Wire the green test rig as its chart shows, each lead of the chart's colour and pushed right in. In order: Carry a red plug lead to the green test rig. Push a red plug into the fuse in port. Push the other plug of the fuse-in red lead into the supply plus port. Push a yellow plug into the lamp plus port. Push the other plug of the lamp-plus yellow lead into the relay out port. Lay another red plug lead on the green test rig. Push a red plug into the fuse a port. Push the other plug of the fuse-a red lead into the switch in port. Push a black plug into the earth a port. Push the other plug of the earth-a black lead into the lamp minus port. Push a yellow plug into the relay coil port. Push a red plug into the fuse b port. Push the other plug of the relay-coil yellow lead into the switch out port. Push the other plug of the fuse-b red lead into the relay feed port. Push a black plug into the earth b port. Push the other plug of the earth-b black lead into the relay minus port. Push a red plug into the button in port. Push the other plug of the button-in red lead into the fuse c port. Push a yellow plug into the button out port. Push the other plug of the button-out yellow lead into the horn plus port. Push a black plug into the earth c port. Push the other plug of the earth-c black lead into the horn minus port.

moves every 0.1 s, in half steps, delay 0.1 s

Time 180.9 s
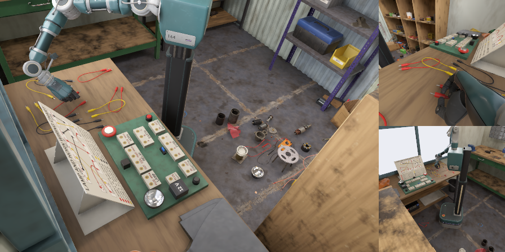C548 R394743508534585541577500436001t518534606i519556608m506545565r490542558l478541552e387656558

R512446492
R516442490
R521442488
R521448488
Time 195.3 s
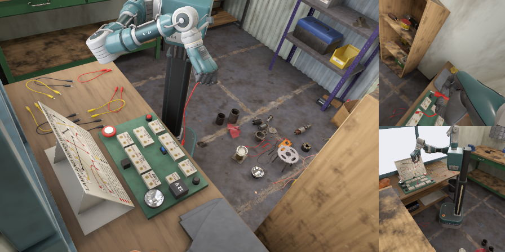C548 R532652442500600500571500430001t518535607i519556608m506546562r490543556l478542550e444645471

hold
hold
hold
hold
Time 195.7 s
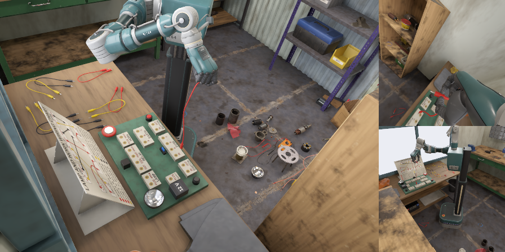C548 R532652442500600500571500430001t518535607i519556608m506546562r490543556l478542550e444645471

hold
hold
hold
hold
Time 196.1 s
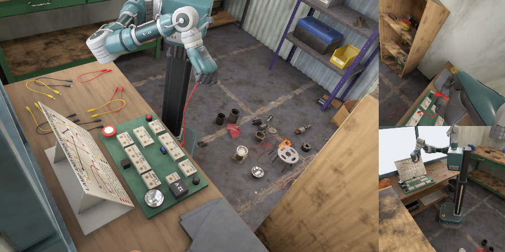C548 R532652442500600500571500430001t518535607i519556608m506546562r490543556l478542550e444645471

hold
hold
hold
hold
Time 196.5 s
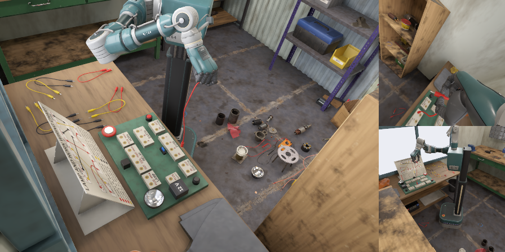C548 R532652442500600500571500430001t518535607i519556608m506546562r490543556l478542550e444645471

hold
hold
R501502504
hold
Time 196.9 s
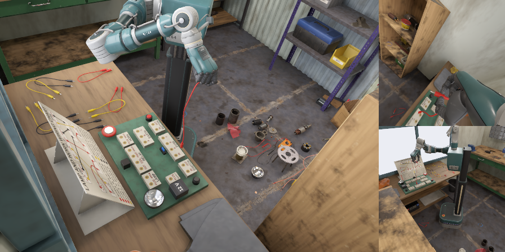C548 R532652442500600500571500430001t518535607i519556608m506546562r490543556l478542550e444645471

R499502504
R496500508
R494500513
R491500518
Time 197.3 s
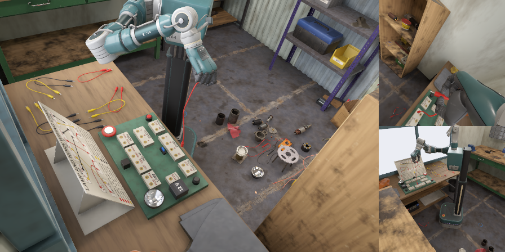C548 R531652443500600500571500430001t518535607i519556608m506546562r490543556l478542550e443645472

R489500525
R486500528
R482500529
R479500531
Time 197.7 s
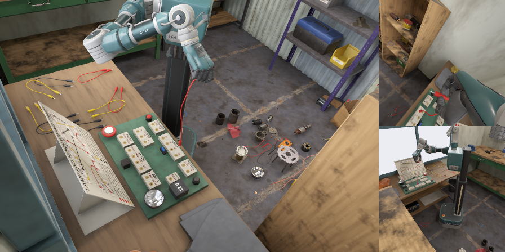C548 R529652447500600500571500430001t518535607i519556608m506546562r490543556l478542550e441646473

R479502532
R479502532
R483504531
R486506528
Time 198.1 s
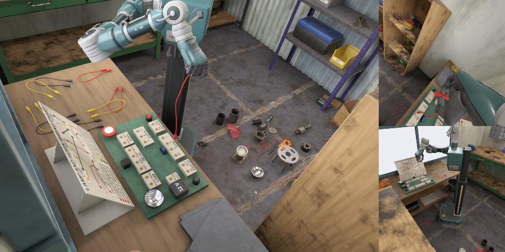C548 R523653454500600500571500430001t518535607i519556608m506546562r490543556l478542550e435647475

R491512522
R493516517
R494518515
R498516513
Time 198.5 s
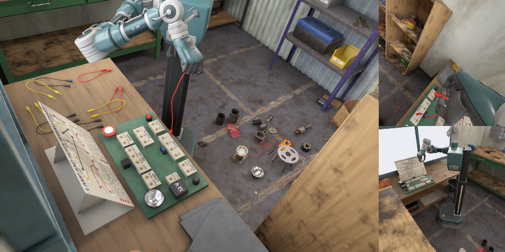C548 R521655457500600500571500430001t518535607i519556608m506546562r490543556l478542550e433649476

R501514508
R502510506
hold
hold
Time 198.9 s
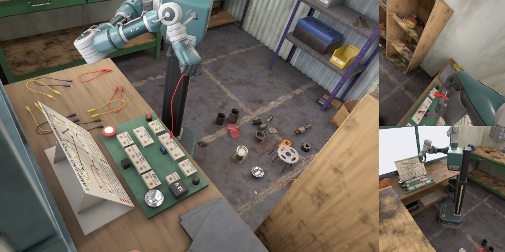C548 R520658459500600500571500430001t518535607i519556608m506546562r490543556l478542550e431651477

R503500501
hold
hold
hold
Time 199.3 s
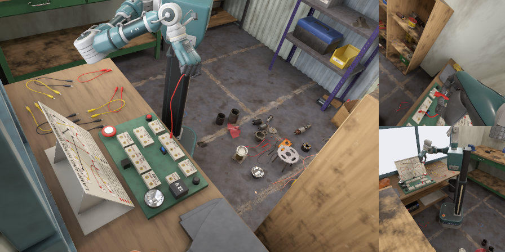C548 R520658459500600500571500430001t518535607i519556608m506546562r490543556l478542550e431651477

R497504499
R490508495
R479516488498500501500
R471524484497500503500
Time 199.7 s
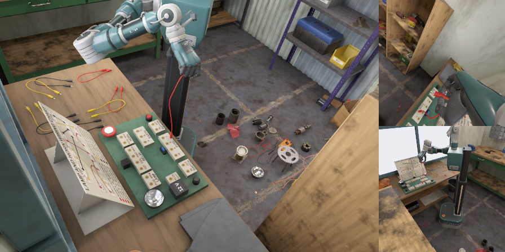C548 R519659458500600500571500430001t518535607i519556608m506546562r490543556l478542550e430652478

R468534481494500506500
R471538482489498510500
R470542481487498513500
R471542478486498513500
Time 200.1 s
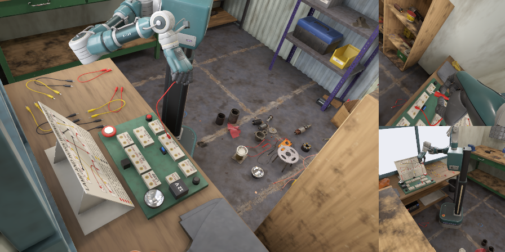C548 R512665454496600496572500430001t518535607i519556608m506546562r490543556l478542550e424656482

R473540476484498514500
R473538471482498517500
R470540468482500517500e477506518
R468544467482500517500
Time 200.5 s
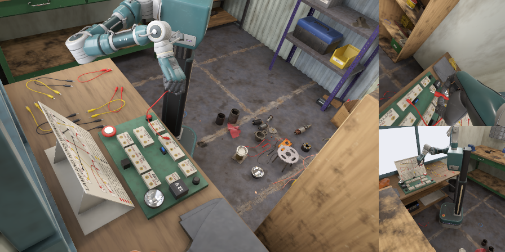C548 R505674448486598485573500431000t518535607i519556608m506546562r490543556l478542550e420659486

R466544467481500517500
R468544467481498517500
R471544470481498517500
R476542472481498517500
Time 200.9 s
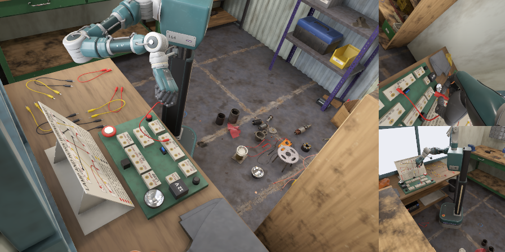C548 R498683441475593473573500432000t518535607i519556608m506546562r490543556l478542550e416661490

R482540479481500517500t501508495
R488538483481500519500t501507496
R497540486479500520500
R506538487479498518500
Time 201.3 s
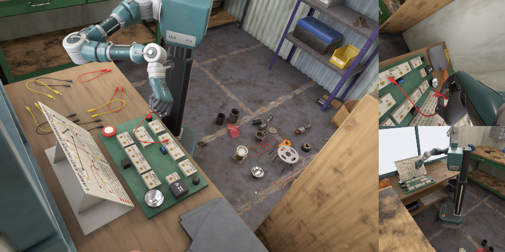C548 R493691435464585461573500432000t519535606i519556608m506546562r490543556l478542550e415665493

R514536485479498518500t501508496
R523534480477498520500t501507496
R534534476477498520500
R540534476477498520500
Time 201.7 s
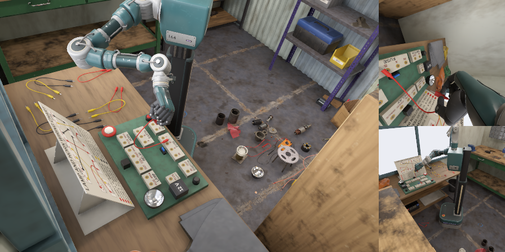C548 R494698431454572449574500433000t519535606i519556608m506546562r490543556l478542550e419670491

R540532476477500520500e549518475
R538530476477500520500
R538532481479500518500i500494497
R540538488480500515500
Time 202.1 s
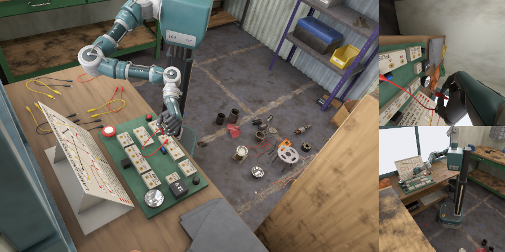C548 R501704425445556438574500433000t519535606i519556608m506546562r490543556l478542550e429674486

R545540495479500513500
R547540503480500511500
R549538513482500510500
R546534518483500512500
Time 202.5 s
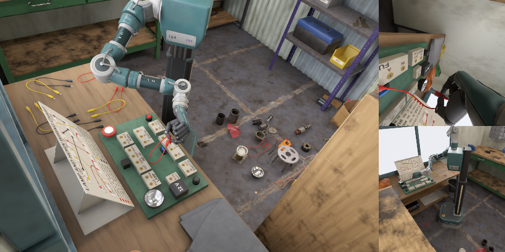C548 R510712423440541432574498433000t519535606i519556608m506546562r490543556l478542550e440681484

R537526515486500509500e543518496
R525518511491500505500
R513508506
R506504504
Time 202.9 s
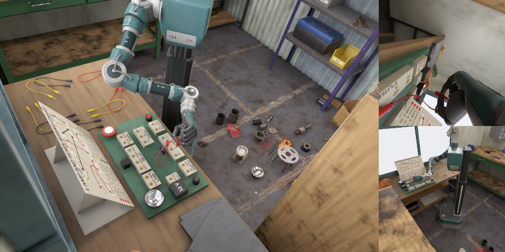C548 R517717425437530428574496433000t519535606i519556608m506546562r490543556l478542550e449685483

hold
hold
hold
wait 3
R500500500
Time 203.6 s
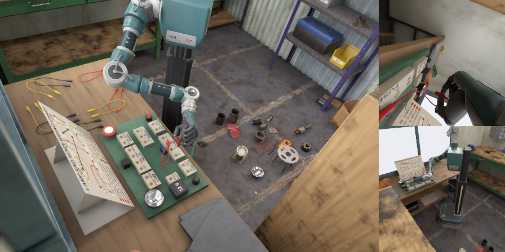C548 R517718426437530428574496433000t519535606i519556608m506546562r490543556l478542550e449686483

hold
Rt499507497
hold
hold
